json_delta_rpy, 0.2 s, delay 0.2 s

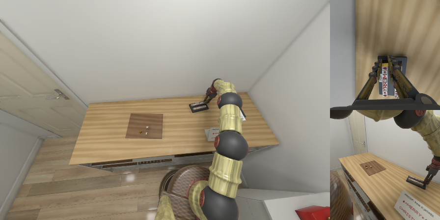R 854 -12 899, 8 6 -99, -84 -53 -10, 19. Base. Camera 52 210 1833, 53 14 -84, 26 -96 0

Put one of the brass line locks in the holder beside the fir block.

{"arm": {"position": {"x": 1.9, "y": 0.4, "z": -2.8}, "rotation": {"roll": -1.6, "pitch": 1.7, "yaw": -0.5}, "grip": 0.10}}
